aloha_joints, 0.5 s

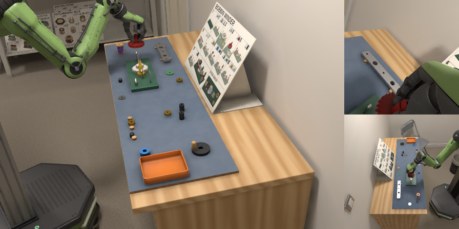R joints 26 3 117 -107 5, 545 -177 146, 0 0 -100, 100 -9 0, 9, tips 15 35 124, 24 59 125, 6 59 125, -10 43 56. Torso joints 700. Base. Camera -209 -1543 780, 46 69 -55, 81 -59 -6
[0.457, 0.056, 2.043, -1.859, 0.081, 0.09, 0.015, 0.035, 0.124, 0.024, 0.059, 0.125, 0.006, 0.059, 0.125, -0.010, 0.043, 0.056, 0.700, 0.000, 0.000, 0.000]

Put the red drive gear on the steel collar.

[0.455, 0.058, 2.044, -1.859, 0.082, 0.00, 0.015, 0.045, 0.121, 0.023, 0.054, 0.123, 0.006, 0.054, 0.123, -0.010, 0.043, 0.056, 0.700, 0.000, 0.000, 0.057]
